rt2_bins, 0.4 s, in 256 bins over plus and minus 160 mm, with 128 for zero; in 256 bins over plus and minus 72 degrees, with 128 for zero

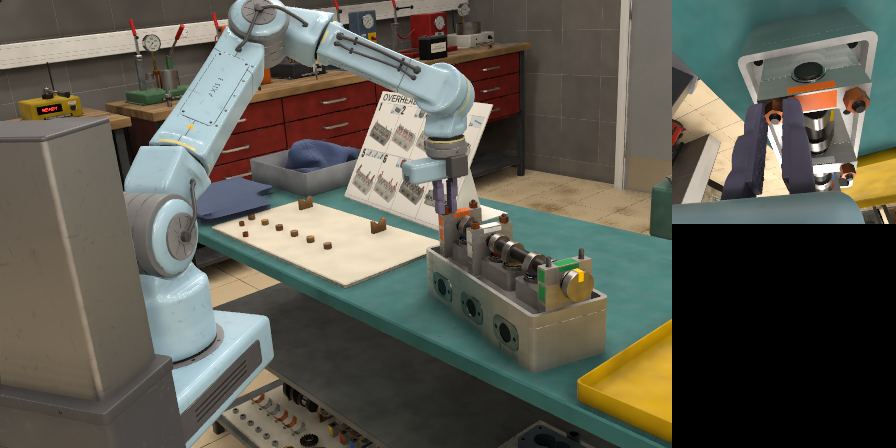R 450 -335 164, 0 0 -100, 69 -72 0, 12. Base. Camera -688 -627 535, 87 39 -32, 38 -92 -9

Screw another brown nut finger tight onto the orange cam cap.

0 126 127 128 128 128 86 254 128 128 128
